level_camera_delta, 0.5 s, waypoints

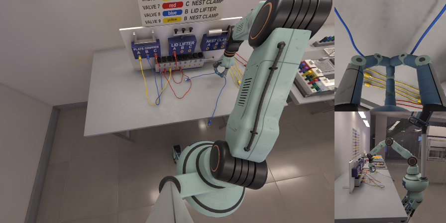R 366 615 512, 10 98 -18, 2 18 98, 0, tips 0 -6 133, 7 3 132, -8 5 133. Base. Head -9 68. Camera 661, 0 93 37, 100 0 0

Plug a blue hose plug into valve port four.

R531533496500500499500t500503498i496498498m504497497 B500500500
